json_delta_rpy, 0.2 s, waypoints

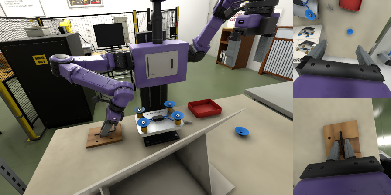R 393 -364 829, 1 -55 -84, -100 -3 0, 20. L 544 136 1123, 0 0 -100, 0 100 0, 94. Camera 898 -253 1254, -85 16 -49, 22 97 -7

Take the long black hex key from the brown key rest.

{"right": {"position": {"x": 0.4, "y": -0.3, "z": -3.7}, "rotation": {"roll": 0.1, "pitch": -0.3, "yaw": -0.6}, "grip": 0.00}, "left": {"position": {"x": -0.4, "y": 0.2, "z": 0.2}}}
